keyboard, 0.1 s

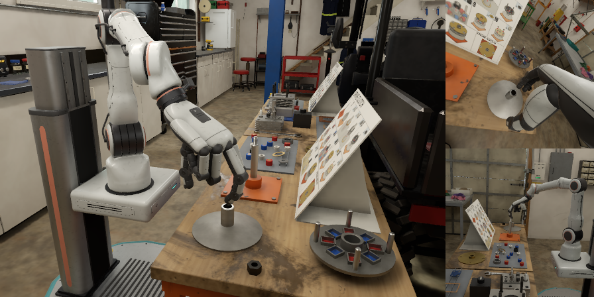R -24 319 651, -2 100 1, 87 2 -50, 90, tips 21 11 177, 33 121 178, 9 123 178, -14 57 94, -30 55 85. Base. Camera 419, 0 33 94, 100 -1 0

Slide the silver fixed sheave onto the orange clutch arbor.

> d10 f2 s2 x19 thumb 0 4 0 index 0 -3 0 middle 0 -4 0
